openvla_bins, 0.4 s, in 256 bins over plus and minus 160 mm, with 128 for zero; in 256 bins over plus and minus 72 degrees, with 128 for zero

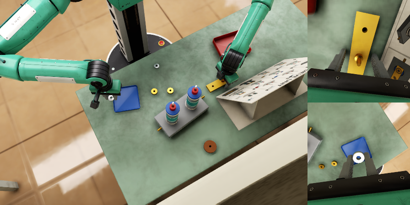R -176 -24 1034, 5 36 93, -100 -5 7, 26. L 344 -107 1248, 4 35 93, 48 81 -33, 60. Base. Camera 1155, -5 -36 -93

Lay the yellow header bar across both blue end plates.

128 128 128 128 128 128 1 128 128 128 128 128 128 60 128 128 128
